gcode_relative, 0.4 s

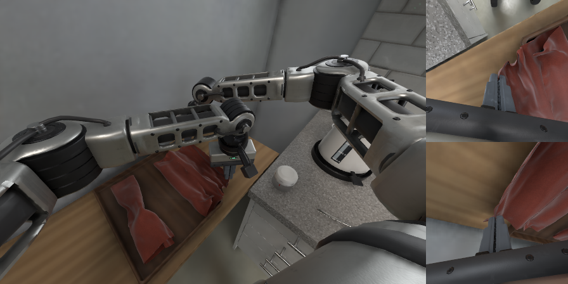R 528 -96 49, 16 33 -93, -89 45 1, 1. L 344 -173 49, 0 0 -100, 27 96 0, 2. Base. Head -22 45. Camera 115 -31 450, 66 -27 -71, -38 -93 0

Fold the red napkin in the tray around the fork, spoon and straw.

T1 G91 G1 X-4.7 Y14.4 Z26.7 A-1.3 B0.1 C-8.0 S0.0
T2 G91 G1 X-7.5 Y12.2 Z25.1 A-0.4 B-0.1 C8.2 S0.0
